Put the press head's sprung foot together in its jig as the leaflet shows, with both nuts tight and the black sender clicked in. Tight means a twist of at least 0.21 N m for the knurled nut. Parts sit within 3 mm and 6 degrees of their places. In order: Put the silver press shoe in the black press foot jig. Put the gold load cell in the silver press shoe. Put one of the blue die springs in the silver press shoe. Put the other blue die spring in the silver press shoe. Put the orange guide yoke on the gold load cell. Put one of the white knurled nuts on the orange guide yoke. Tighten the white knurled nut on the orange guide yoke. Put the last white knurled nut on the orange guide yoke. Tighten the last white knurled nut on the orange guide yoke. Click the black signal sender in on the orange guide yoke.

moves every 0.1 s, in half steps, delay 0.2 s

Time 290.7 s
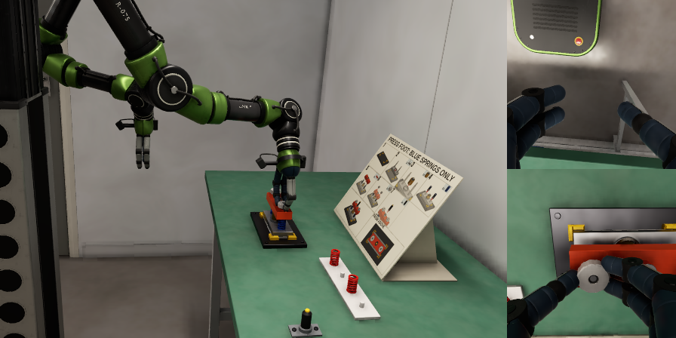C518 R528616539500600505481495598019t500482645i512517646m488517646e453539509 L420613602501600495486505599049t500534645i512467647m488467647e340534606

R496496501500638502500t500523490i500483494m500481493
R496496501500640502500t500525488i500481492m500480492
R496498501500640502500
R498498500500642502500
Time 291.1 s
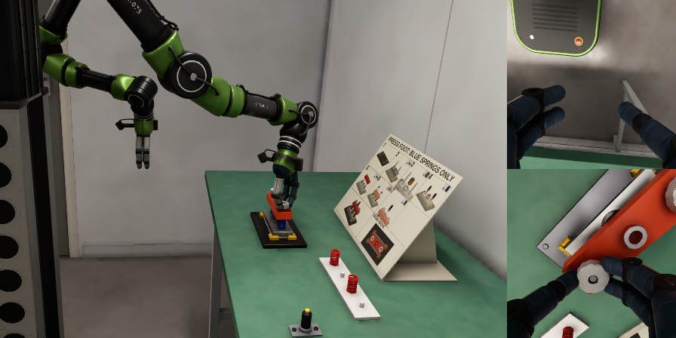C518 R528616540504600504557494582018t500482645i512517646m488517646e463532512 L420613602501600495486505599049t500534645i512467647m488467647e340534606

R498496500502642501500
R498496500502642501500
R498498500502640501500
R500498500502640501500
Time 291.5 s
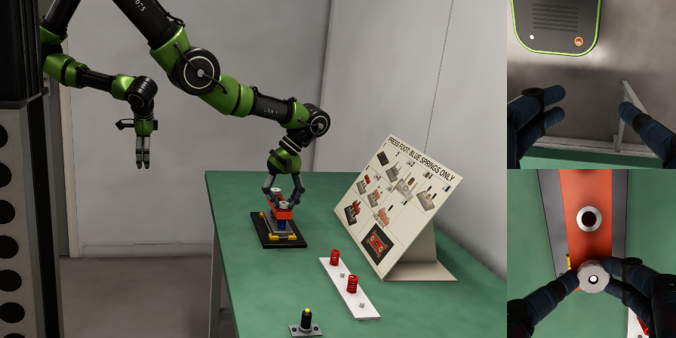C518 R528616540506600500599494510018t500482644i512517646m488517646e468529510 L420613602501600495486505599049t500534645i512467647m488467647e340534606

R500498500502640500500
R500498500502642500500
R500498500504642499500
R501498498503642497500
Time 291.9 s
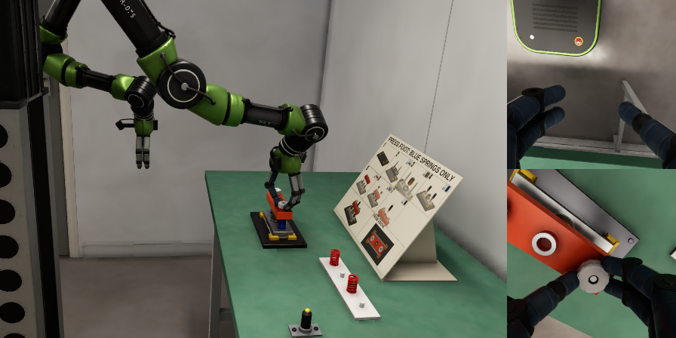C518 R528616540504600495573494431018t500482644i512517646m488517646e462536503 L420613602501600495485505599049t500534645i512467647m488467647e340534606

R501498498501638498500
R500496498501622498500
R500496500503598497500
R500496500503562497500
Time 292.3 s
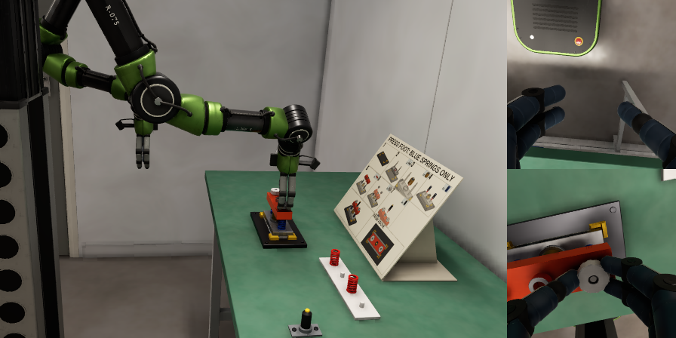C518 R528616540498600494488494401018t500482644i512517646m488517646e447544497 L420613602501600495486505599049t500534645i512467647m488467647e340534606

hold
hold
R500496500500504498500
hold
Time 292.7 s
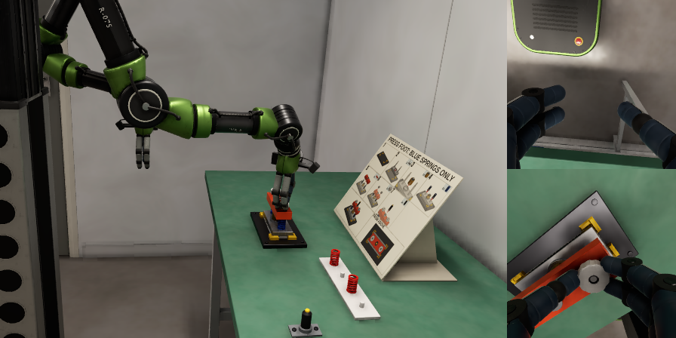C518 R528616540498600496463495407018t500482644i512517646m488517646e443546496 L420612602501600495486505599049t500534645i512467647m488467647e340534606

hold
Rt500519492i500486495m500484494
R500494498t500506498i500495498m500494498
Rt500499500i500501500m500501500
R498488499t500498500i500502500m500502500
R498472499t500497500i500503500m500502500
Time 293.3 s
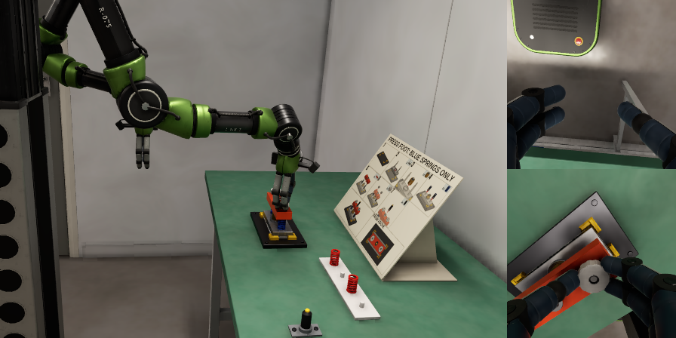C518 R528616540498600496462495408019t500482645i512517646m488518647e443546496 L420613602501600495486505599049t500534645i512467647m488467647e340534606

R498454492t500501500i500500499m500499500
R499448467498506500500t500499500i500501500m500501500
R501458436498512500500t500498500i500503500m500503499
R506482396498520500500
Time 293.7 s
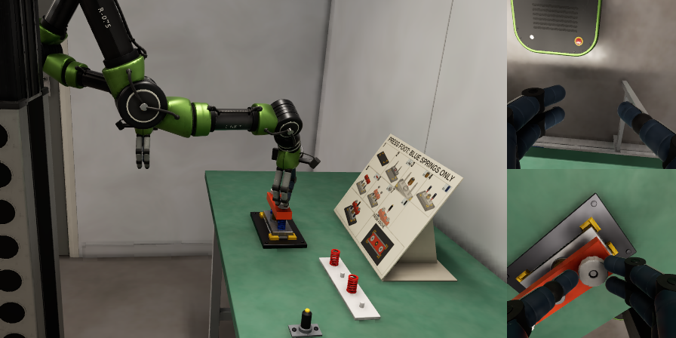C518 R529612540498600496461496408024t500479645i512520646m488520647e442546496 L420613602501600495486505599049t500534645i512467647m488467647e340534606

R509504364500526500500m500502500
R510520342500528500500t500499500
R510524333498530500500
R510524333498530500500t500499501
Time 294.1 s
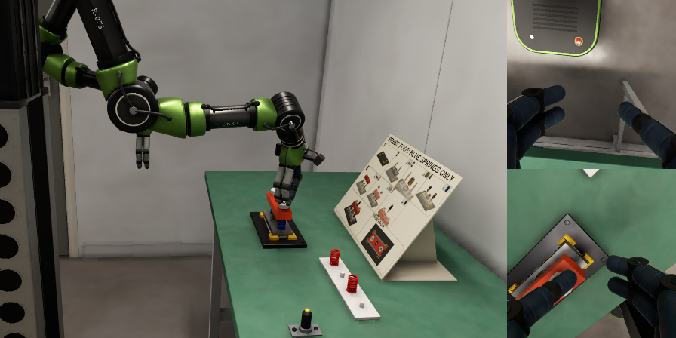C518 R530607525498600496452495412028t500477645i512522646m488523646e439548491 L420613602501600495486505599049t500534645i512467647m488467647e340534605

R510524333498530500500
R512524333498530500500
R512524333498530500500
R512524333498530500500
